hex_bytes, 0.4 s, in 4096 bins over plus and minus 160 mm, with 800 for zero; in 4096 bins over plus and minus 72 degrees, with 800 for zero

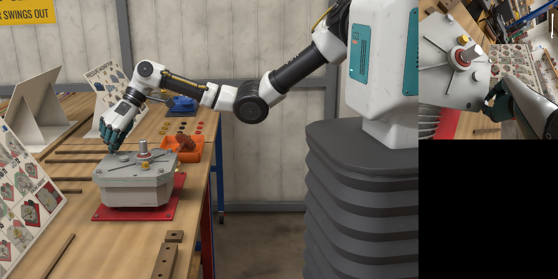R -292 424 1192, -36 92 16, -41 0 -91, 0, tips 15 36 124, 16 59 126, 6 44 71, -10 40 63, -21 39 57. Base. Camera 1442, -1 32 95, 100 4 0

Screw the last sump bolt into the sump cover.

7F78097FC965913C78FFB8008008008008008008018037DD8018007DB7FA8017E7800800800
